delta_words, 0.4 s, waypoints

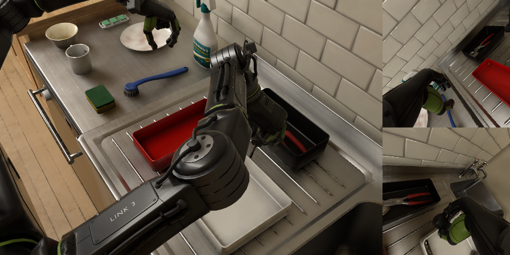R 158 665 598, -7 100 5, 93 9 -37, 25, tips 14 20 124, 23 63 125, 4 58 125, -10 43 56, -22 42 51. L -87 583 864, -1 100 -1, -92 -1 -39, 28, tips 16 -25 124, 24 -68 125, 6 -68 125, -10 -40 66, -21 -39 60. Camera 1688, -1 73 69, 100 2 0

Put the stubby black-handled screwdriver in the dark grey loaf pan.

R right 55 down 1 away 44 tipnear 1 ccw 24 tipright 6 close 15t503533489i498483494m501484492r500500500l500500500 L down 1 tipaway 0 close 1t500500500m500500500r500500500l500500500
